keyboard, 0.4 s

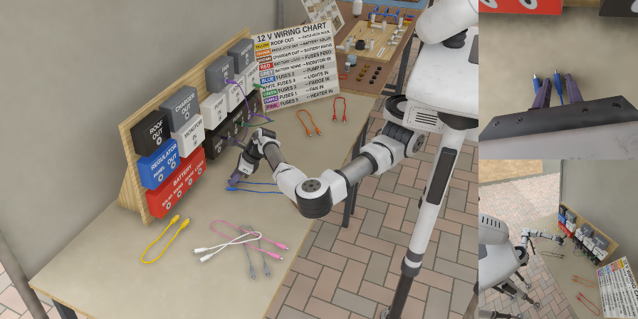R -69 1034 1225, -52 85 7, 14 0 99, 28. Base. Camera 1051, -3 61 79, 100 4 0

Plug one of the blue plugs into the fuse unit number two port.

> f2
